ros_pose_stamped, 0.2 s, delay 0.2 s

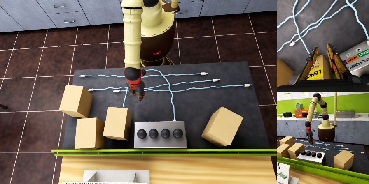R 556 -214 150, 5 -3 -100, 70 72 2, 36. Base. Camera 940 -188 1148, -38 -2 -93, 22 97 -11
pose: {position: {x: 0.5560, y: -0.2144, z: 0.1498}, orientation: {x: 0.376, y: 0.926, z: -0.002, w: 0.029}}
gripper: {position: 0.0362}
base: {forward: 0.0000, left: 0.0000, turn_left: 0.000}

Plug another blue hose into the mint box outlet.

pose: {position: {x: 0.4719, y: -0.3163, z: 0.1506}, orientation: {x: 0.503, y: 0.864, z: -0.011, w: 0.021}}
base: {forward: -0.0001, left: 0.0000, turn_left: 0.000}
